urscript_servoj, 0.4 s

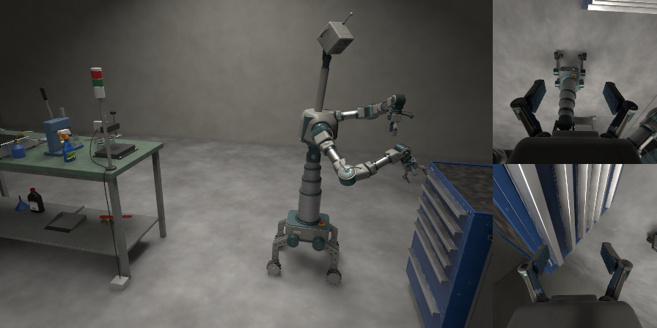R joints 43 53 -19 101 67 -80 108, 592 -352 65, 55 29 -78, -82 0 -57, 87. L joints 104 2 -66 74 92 -115 74, 486 -52 236, 0 0 -100, 0 -100 0, 96. Torso joints 305. Base. Camera 25 -2216 776, -21 91 -35, 97 23 1
servoj([0.7577, 0.9231, -0.3397, 1.7610, 1.1652, -1.3883, 1.8911]) # right
rq_move(23) # right
servoj([1.8068, 0.0365, -1.1575, 1.2867, 1.6133, -2.0145, 1.2933]) # left
rq_move(0) # left
set_torso([0.305])
set_base([0.000, 0.000, 0.0000])

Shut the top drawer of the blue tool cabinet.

servoj([0.7144, 0.9798, -0.2954, 1.8596, 1.2075, -1.4198, 1.9488]) # right
rq_move(1) # right
servoj([1.8064, 0.0365, -1.1581, 1.2848, 1.6123, -2.0141, 1.2910]) # left
set_base([0.000, 0.000, 0.0002])
